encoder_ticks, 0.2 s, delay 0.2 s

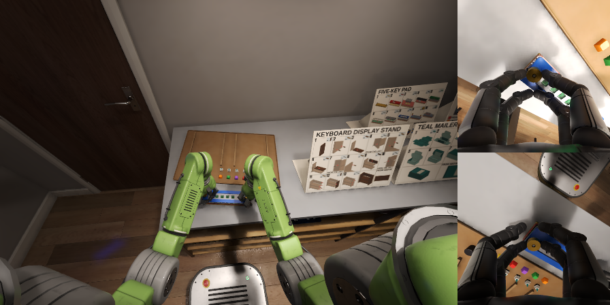R joints -12 -25 48 88 123 145 14, 401 -132 54, 0 0 -100, -50 87 0, 17, tips 18 -18 146, 18 15 145, -18 19 146, -18 -20 146. L joints -21 -22 62 65 131 134 -84, 431 60 53, 0 0 -100, 55 -83 0, 22, tips 19 19 147, 18 -19 147, -18 -8 144, -18 7 143. Torso joints 735. Base. Head -6 52. Camera 107 -8 775, 61 -6 -79, -10 -100 0
1917,1768,2589,3055,3443,3695,2209,17,18,-18,146,18,15,145,-18,19,146,-18,-20,146,1804,1799,2751,2791,3534,3567,1089,22,19,19,147,18,-19,147,-18,-8,144,-18,7,143,735,0,0,2048,1985,2640

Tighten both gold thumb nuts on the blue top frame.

1936,1739,2686,2963,3478,3650,1726,30,18,-23,147,18,23,147,-18,24,147,-18,-24,147,1798,1872,2655,2839,3506,3606,1568,33,19,24,147,18,-24,147,-18,-21,146,-18,21,146,735,0,0,2048,1984,2640
